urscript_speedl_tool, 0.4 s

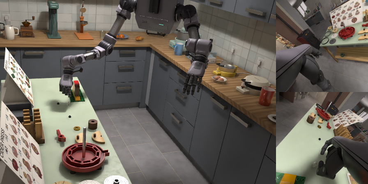R -361 822 1710, 0 100 0, 7 0 -100, 10, tips 16 29 108, 22 64 110, 5 43 74, -11 40 66, -27 37 60. L 320 552 1374, 0 100 0, 41 0 91, 96, tips 15 12 123, 26 -105 124, 5 -106 125, -16 -106 122, -40 -102 103. Base. Camera 1730, 4 40 92, 99 -10 0

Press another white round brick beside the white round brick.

speedl(in_tool([0.000, 0.000, 0.000, 0.00, 0.00, 0.00]), a=5) # right
rq_move(228) # right
set_thumb([0.000, 0.000, 0.000]) # right
set_index([0.000, 0.000, 0.000]) # right
set_middle([0.000, 0.000, 0.000]) # right
set_ring([0.000, 0.000, 0.000]) # right
set_little([0.000, 0.000, 0.000]) # right
speedl(in_tool([0.000, 0.000, 0.000, 0.00, 0.00, 0.00]), a=5) # left
rq_move(0) # left
set_thumb([0.000, 0.000, 0.000]) # left
set_index([0.000, 0.000, 0.000]) # left
set_middle([0.000, 0.000, 0.000]) # left
set_ring([0.000, 0.000, 0.000]) # left
set_little([0.000, 0.000, 0.000]) # left
set_base([0.005, -0.005, 0.000])
